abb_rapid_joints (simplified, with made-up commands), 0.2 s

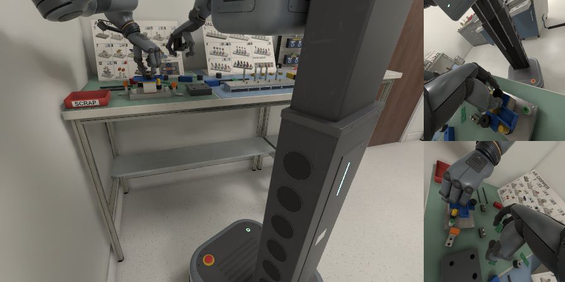R joints 99 59 -104 111 -116 39 -118, 511 -29 987, 1 1 -100, 89 46 1, 21, tips 17 21 108, 26 72 109, 6 44 75, -13 40 67. L joints 53 45 -51 91 106 -100 -95, 497 124 944, -1 -1 -100, 85 52 -1, 10, tips 17 -28 124, 25 -65 126, 6 -44 75, -13 -40 67. Torso joints 711. Base. Camera -278 454 1104, 68 -55 -48, -63 -78 1
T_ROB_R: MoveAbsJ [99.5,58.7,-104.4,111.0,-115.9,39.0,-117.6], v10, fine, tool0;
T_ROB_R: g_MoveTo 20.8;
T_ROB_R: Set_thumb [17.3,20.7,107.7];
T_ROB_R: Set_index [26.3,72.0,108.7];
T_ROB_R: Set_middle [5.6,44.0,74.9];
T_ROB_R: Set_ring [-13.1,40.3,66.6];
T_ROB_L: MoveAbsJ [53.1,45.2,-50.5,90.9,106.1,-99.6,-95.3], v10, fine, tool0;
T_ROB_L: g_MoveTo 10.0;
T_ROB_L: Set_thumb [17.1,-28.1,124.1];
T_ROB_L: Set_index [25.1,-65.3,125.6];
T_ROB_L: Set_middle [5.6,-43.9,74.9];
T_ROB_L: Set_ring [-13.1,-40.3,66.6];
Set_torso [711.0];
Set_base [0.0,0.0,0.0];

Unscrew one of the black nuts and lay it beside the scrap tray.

T_ROB_R: MoveAbsJ [99.5,58.7,-104.4,111.0,-116.1,39.1,-117.5], v10, fine, tool0;
T_ROB_R: g_MoveTo 20.4;
T_ROB_R: Set_thumb [17.3,21.2,107.8];
T_ROB_R: Set_index [26.0,72.1,108.7];
T_ROB_R: Set_middle [5.6,44.0,75.0];
T_ROB_R: Set_ring [-13.1,40.3,66.7];
T_ROB_L: MoveAbsJ [48.2,51.2,-47.8,97.6,106.0,-87.3,-78.4], v150, fine, tool0;
T_ROB_L: g_MoveTo 0.0;
T_ROB_L: Set_thumb [18.0,-42.7,120.0];
T_ROB_L: Set_index [24.2,-51.4,120.7];
T_ROB_L: Set_middle [5.6,-43.9,71.9];
T_ROB_L: Set_ring [-13.1,-40.4,64.1];
